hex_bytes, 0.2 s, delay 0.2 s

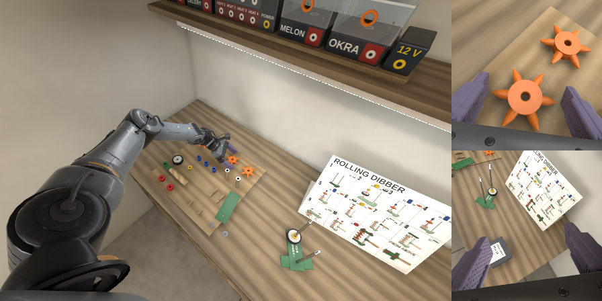R 536 285 -210, -9 69 72, 85 -32 42, 94. L 38 808 566, 69 71 -14, -19 0 -98, 94. Base. Camera 838, 0 79 61, 100 0 0

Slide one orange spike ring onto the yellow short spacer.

8008008008008008000007FD80280480080080046E800800800
